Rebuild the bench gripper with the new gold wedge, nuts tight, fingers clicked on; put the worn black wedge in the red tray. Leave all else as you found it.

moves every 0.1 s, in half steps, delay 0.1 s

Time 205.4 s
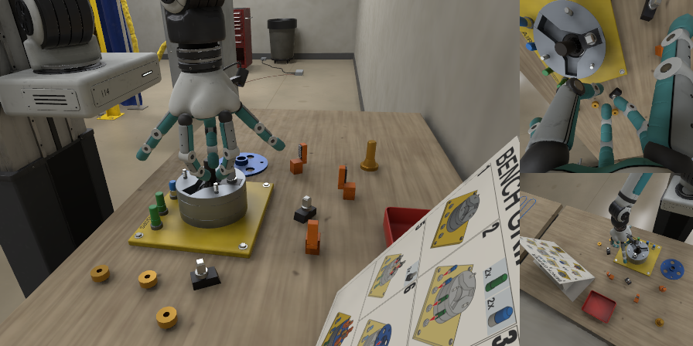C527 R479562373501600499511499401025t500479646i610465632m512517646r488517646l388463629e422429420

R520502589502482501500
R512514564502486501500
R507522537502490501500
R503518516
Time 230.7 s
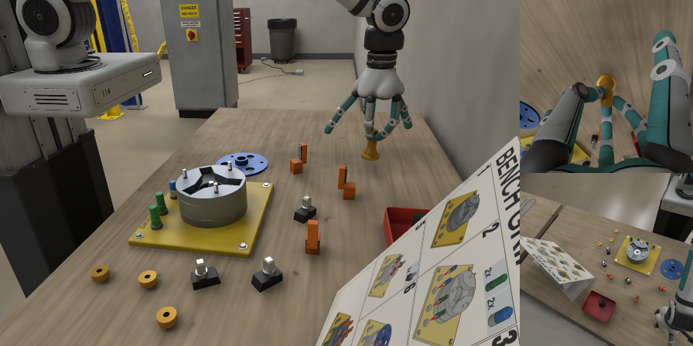C527 R561577438500600500507500400014t500486647i598468641m510513647r492512646l404469642e471465442

R494476498i498501501l504502502
R489444494i498500501l504502502
R477420487
R457414479
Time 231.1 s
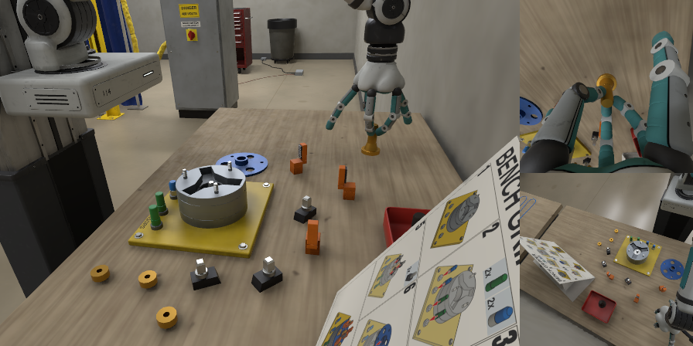C527 R561571438500600500507500400014t500486647i595469643m510513647r492512646l409471644e469462442

R437428470i498501501l501500500
R421452459
R411474453
R406488454500500500500
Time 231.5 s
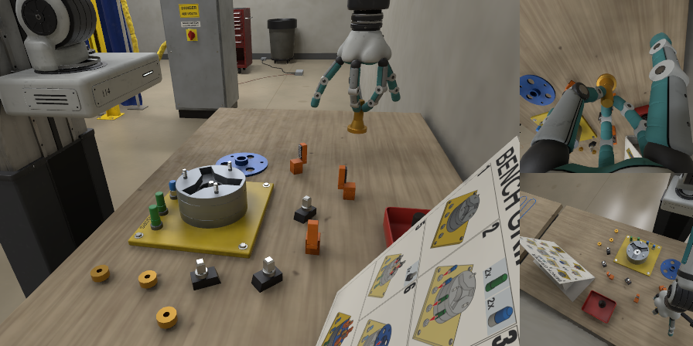C527 R548557431500600500507500400014t500486647i593470644m510513647r492512646l411471645e457447440

R404494453i499501500
R403496450
R405498451i498501501r510484489
R404498453i497501501
